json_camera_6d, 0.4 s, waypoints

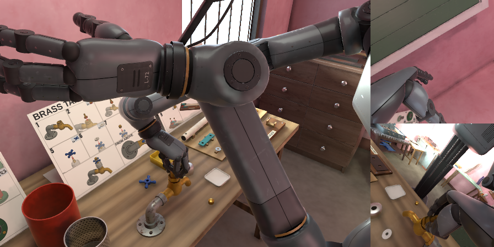R -32 134 856, -1 84 55, 92 22 -33, 13, tips 17 32 123, 25 60 124, 6 62 124, -13 40 63. L -159 -102 329, -86 -41 31, 49 -46 74, 96, tips 17 13 122, 29 -106 123, 6 -107 125, -18 -107 121. Base. Camera 721, 0 -84 -55
{"right": {"position": [-0.032, 0.134, 0.856], "rotation": [0.394, -0.503, 0.769, 0.919, 0.220, -0.327], "gripper": 0.013, "thumb": [0.017, 0.032, 0.123], "index": [0.025, 0.060, 0.124], "middle": [0.006, 0.062, 0.124], "ring": [-0.013, 0.040, 0.063]}, "left": {"position": [-0.159, -0.102, 0.329], "rotation": [0.162, -0.784, -0.599, 0.491, -0.462, 0.738], "gripper": 0.096, "thumb": [0.017, 0.013, 0.122], "index": [0.029, -0.106, 0.123], "middle": [0.006, -0.107, 0.125], "ring": [-0.018, -0.107, 0.121]}, "base": [0.000, 0.000, 0.000]}

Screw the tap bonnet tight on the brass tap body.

{"right": {"position": [-0.029, 0.134, 0.854], "rotation": [0.930, -0.197, 0.310, 0.368, 0.512, -0.776], "gripper": 0.000, "thumb": [0.018, 0.047, 0.119], "index": [0.024, 0.053, 0.122], "middle": [0.006, 0.055, 0.121], "ring": [-0.013, 0.040, 0.059]}, "left": {"position": [-0.158, -0.103, 0.329], "rotation": [0.163, -0.784, -0.599, 0.492, -0.462, 0.738], "gripper": 0.096, "thumb": [0.017, 0.013, 0.122], "index": [0.029, -0.106, 0.124], "middle": [0.006, -0.107, 0.125], "ring": [-0.018, -0.107, 0.121]}, "base": [0.000, 0.000, 0.000]}
